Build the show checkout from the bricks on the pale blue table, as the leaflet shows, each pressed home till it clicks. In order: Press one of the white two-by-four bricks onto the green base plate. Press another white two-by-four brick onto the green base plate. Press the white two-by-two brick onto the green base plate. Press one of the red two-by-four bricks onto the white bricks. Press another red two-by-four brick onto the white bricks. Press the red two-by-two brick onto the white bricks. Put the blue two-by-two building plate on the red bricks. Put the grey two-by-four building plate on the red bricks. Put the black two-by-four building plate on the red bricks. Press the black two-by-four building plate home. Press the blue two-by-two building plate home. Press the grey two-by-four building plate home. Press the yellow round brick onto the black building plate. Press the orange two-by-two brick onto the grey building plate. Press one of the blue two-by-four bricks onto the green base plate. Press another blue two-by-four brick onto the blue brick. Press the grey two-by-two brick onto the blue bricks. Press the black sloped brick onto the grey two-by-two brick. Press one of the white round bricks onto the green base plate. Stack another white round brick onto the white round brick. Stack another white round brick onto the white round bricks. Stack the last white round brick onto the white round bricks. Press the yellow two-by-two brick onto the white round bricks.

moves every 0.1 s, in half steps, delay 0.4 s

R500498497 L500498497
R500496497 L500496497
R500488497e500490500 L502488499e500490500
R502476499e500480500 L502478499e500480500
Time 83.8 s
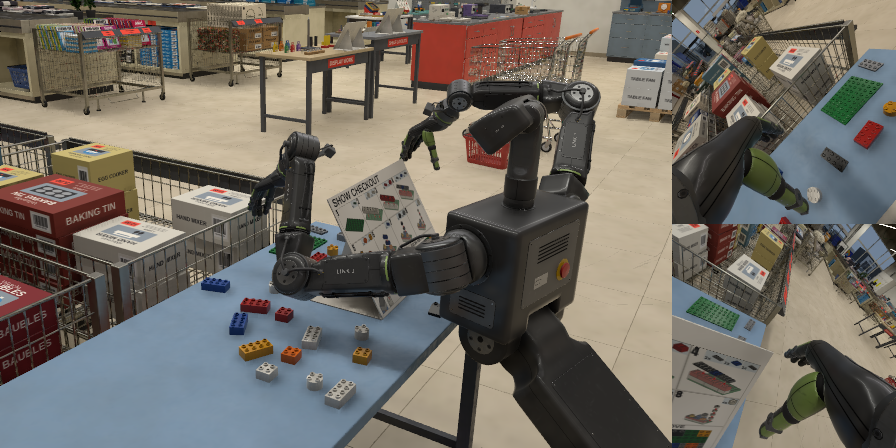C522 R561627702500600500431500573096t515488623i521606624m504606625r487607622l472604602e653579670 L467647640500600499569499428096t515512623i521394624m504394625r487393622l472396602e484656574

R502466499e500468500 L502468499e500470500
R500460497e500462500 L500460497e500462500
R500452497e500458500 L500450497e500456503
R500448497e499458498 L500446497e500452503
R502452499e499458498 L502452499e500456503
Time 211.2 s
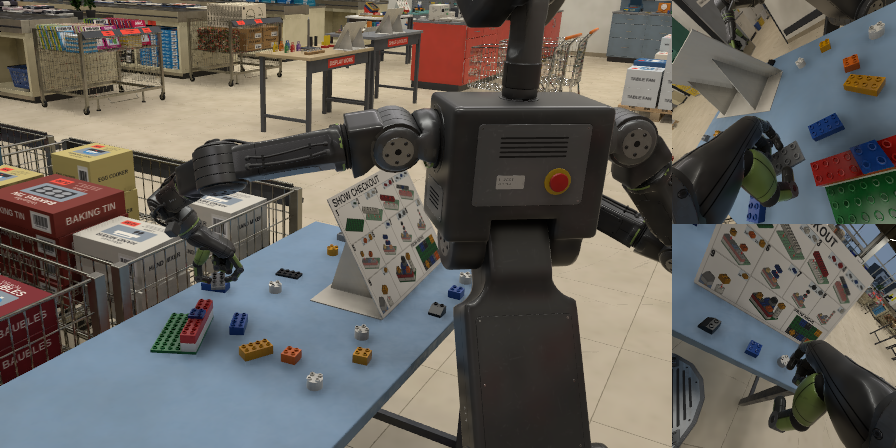C522 R603666624500600500422500563026t516518606i516576608m506543574r490540567l479539560e685637571 L434673591500600501400500495016t517475607i517433608m506455562r490458556l478458551e449589545

hold
L503498500498500501500
hold
hold
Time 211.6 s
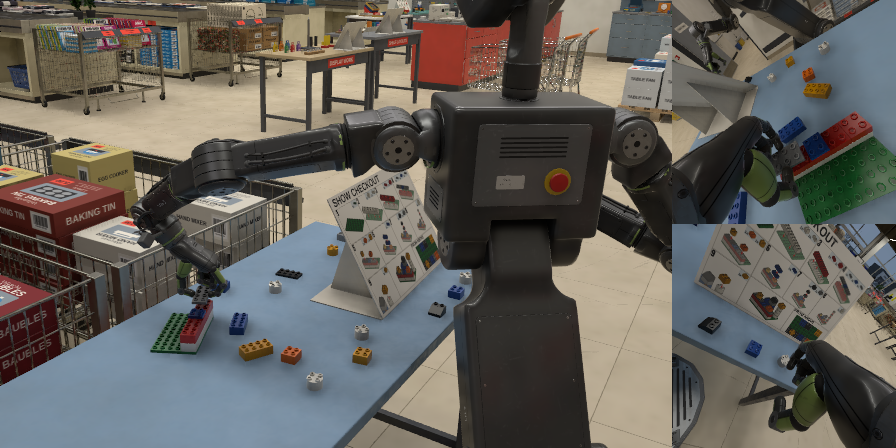C522 R603666624500600500422500563026t516518606i516576608m506543574r490540567l479539560e685637571 L431676584500600501400500506016t517475607i517433608m506455562r490458556l478458551e449590545

L503500498487500503500
L506504498478502504500
L506508501484502502500
L503510500493500501500
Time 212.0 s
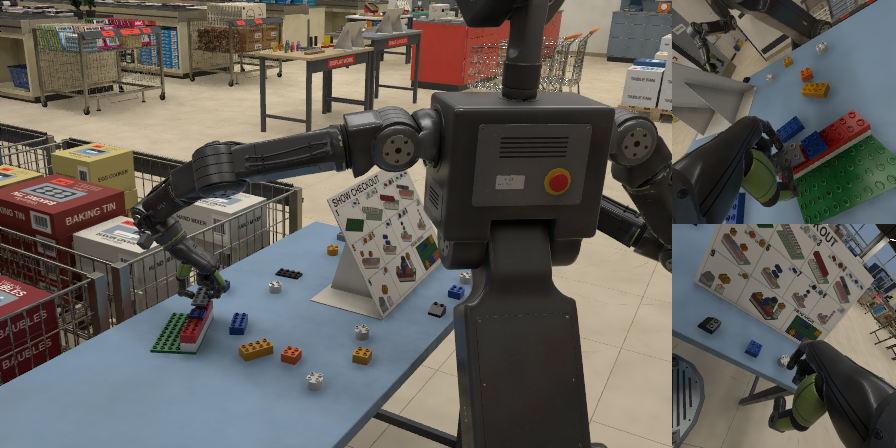C522 R603666624500600500422500563026t516518606i516576608m506543574r490540567l479539560e685637571 L431677584500600501400500507016t517475607i517433608m506455562r490458556l478458551e450590545

L502508499
L502504496
hold
hold
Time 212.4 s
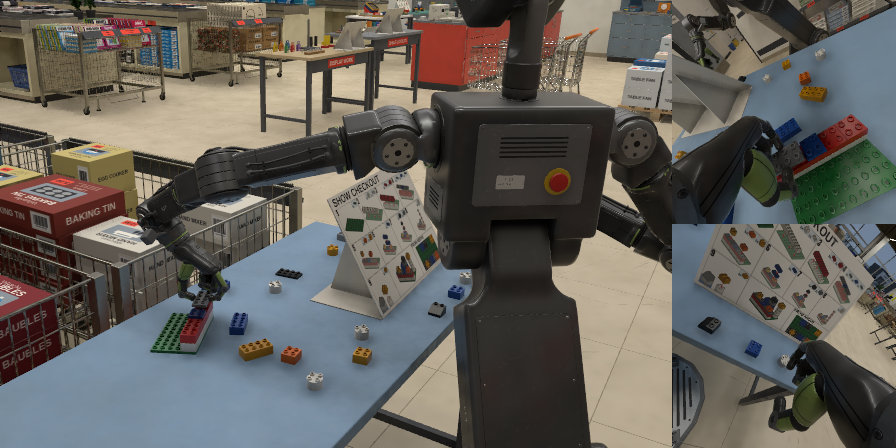C522 R603666624500600500422500563026t516518606i516576608m506543574r490540567l479539560e685637571 L431679584498599489400499507016t517475607i517433608m506455562r490458556l478458551e451595548

hold
hold
L502502499498500501500
L502504499497502502500
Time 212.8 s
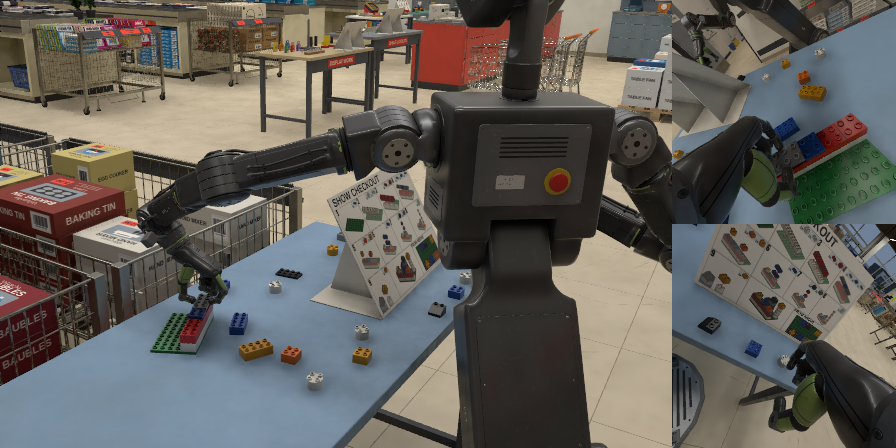C522 R603666624500600500422500563026t516518606i516576608m506543574r490540567l479539560e685637571 L431679583498599489400499507016t517475607i517433608m506455562r490458556l478458551e451596548

L503504500
L503504500
L502506499
L502508499
hold
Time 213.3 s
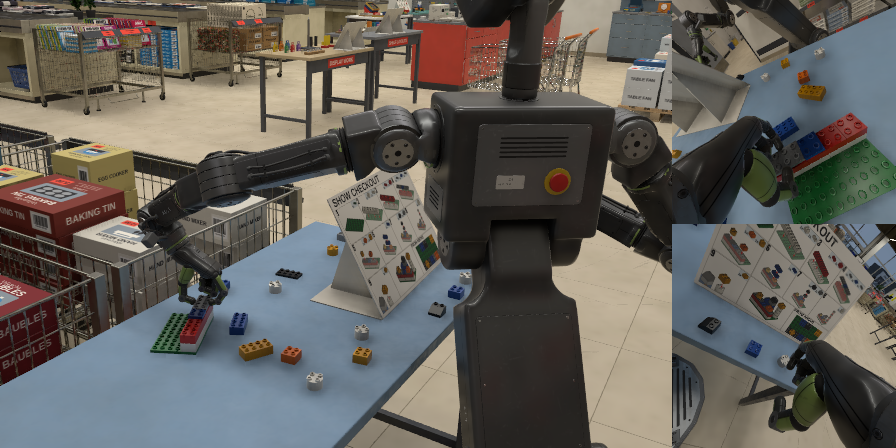C522 R603666624500600500422500563026t516518606i516576608m506543574r490540567l479539560e685637571 L431680583497599488400498508016t517475607i517433608m506455562r490458556l478458551e451597548

L500504500
hold
hold
L502500499t500489496i502512496
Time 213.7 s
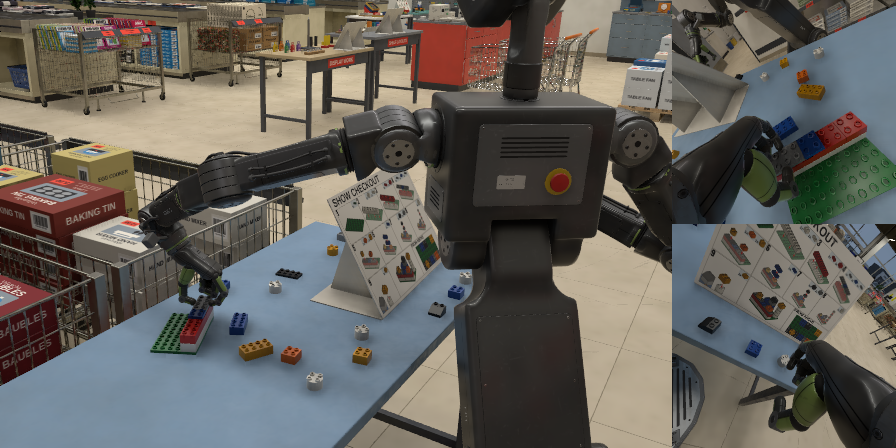C522 R603666624500600500422500563026t516518606i516576608m506543574r490540567l479539560e685637571 L431681583497599488400498508016t518475607i517433607m506455562r490458556l478458551e451597549

L502498499t500495498i501505498
L502494499t500501500i500499500
L503488500t500503500i500497500
L506466505500498500500t499505500i499495500
L512448516500492500500t499506500i499492500m500501504r500500503l500501501
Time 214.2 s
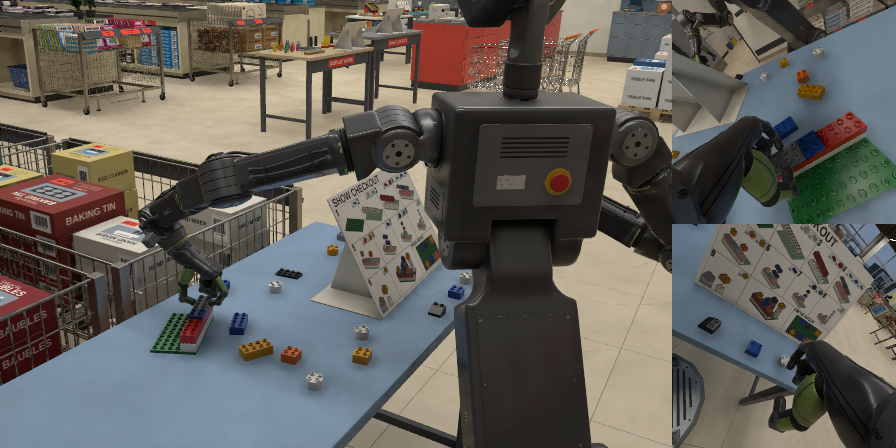C522 R603666624500600500422500563026t516518606i516576608m506543574r490540567l479539560e685637571 L431680583497599488400498508016t518475607i517433608m506455562r490458556l478458551e451597549

L531456547503476500500m500502507r500501504l501502505
L554478580504458499500m500502507r500503504l500501504
L567496597504450499500m500500506r500501505l500501503
L572502603506446501500m500499505r500501505l500500502e501502504
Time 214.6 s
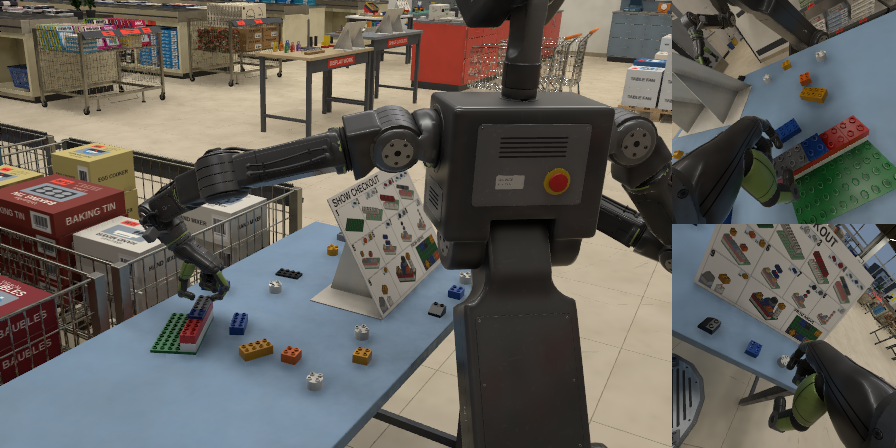C522 R603666624500600500422500563026t516518606i516576608m506543574r490540567l479539560e685637571 L433673586498599488400498503025t517481607i517426608m506456565r490458558l478459552e450592547

L574504605507446502500e501502507
L571506605507446502500l501500502
L572508603507446502500m500500501r500500502
L571510602507446502500l500500502
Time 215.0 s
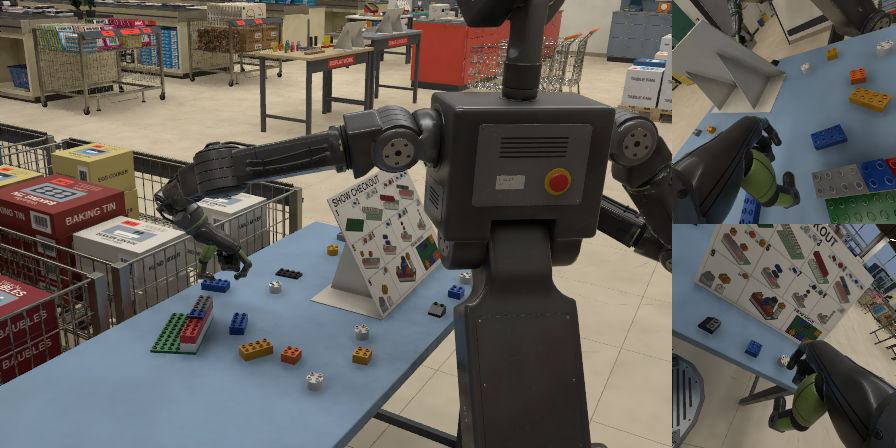C522 R603666624500600500422500563026t516518606i516576608m506543574r490540567l479539560e685637571 L446673607501600491406498467027t517482607i516424608m506457573r490460564l478460556e450592547

L571510602507446502500
L570514600505446504500
L565520594505450506500
L559526583505454506500
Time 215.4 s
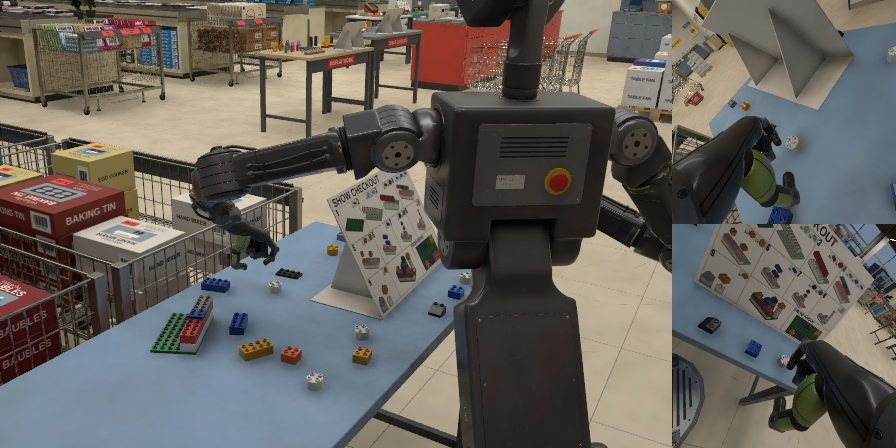C522 R603666624500600500422500563026t516518606i516576608m506543574r490540567l479539560e685637571 L459675627502600494423498437027t517482607i516424608m506457574r490460566l479461558e451596550

L541534557505464504500
L522538528504474502500l501501501
L506526508502486503500
hold
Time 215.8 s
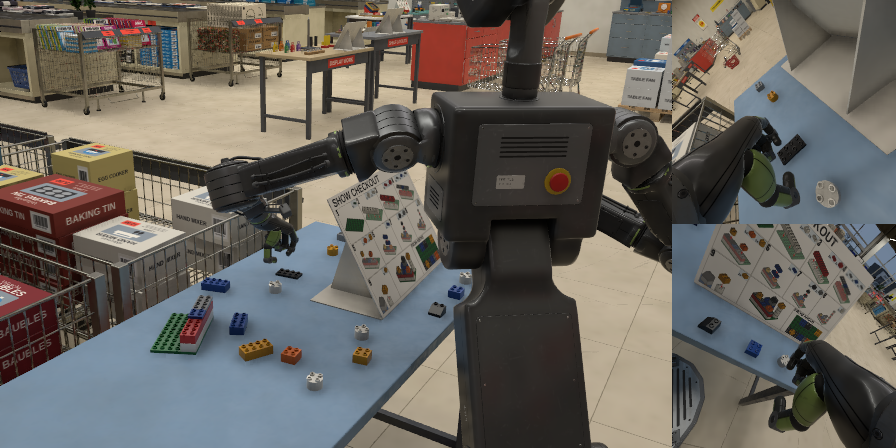C522 R603666624500600500422500563026t516518606i516576608m506543574r490540567l479539560e685637571 L472679647501600497451498413027t517482607i516424608m506457574r490460566l478460559e454604558

hold
hold
L499514498501500502500
L498526497
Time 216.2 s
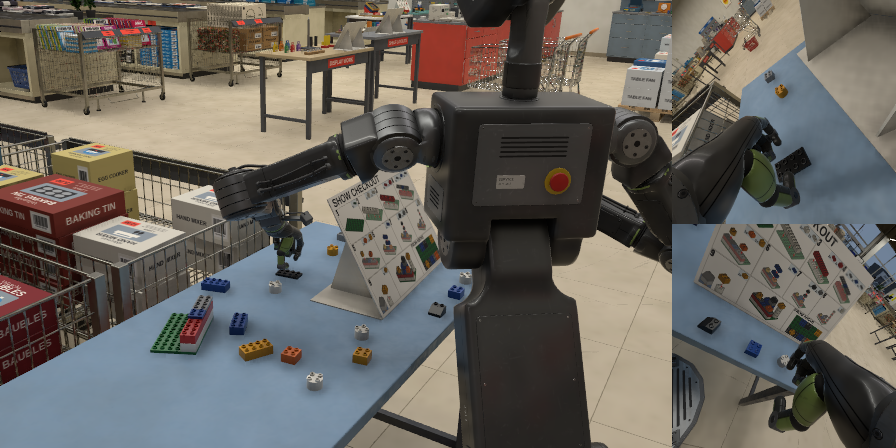C522 R603666624500600500422500563026t516518606i516576608m506543574r490540567l479539560e685637571 L475685651500600499462499408027t517482607i516424608m506457574r490460567l479461560e456607560

L499530498503498500500
L500526500e505510506
L500520497
L502510499
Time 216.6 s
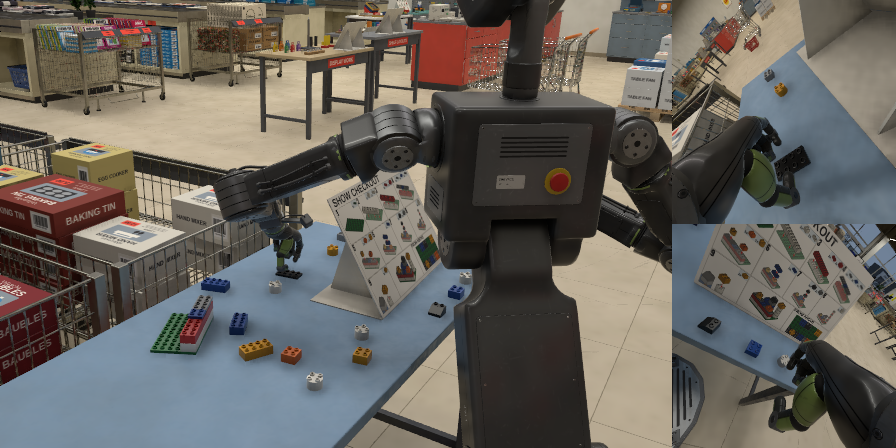C522 R603666624500600500422500563026t516518606i516576608m506543574r490540567l479539560e685637571 L474689651499600499462499408027t517482607i516424608m506457574r490460567l479461560e457609561

L502504499
hold
hold
Lt501488500i501512501
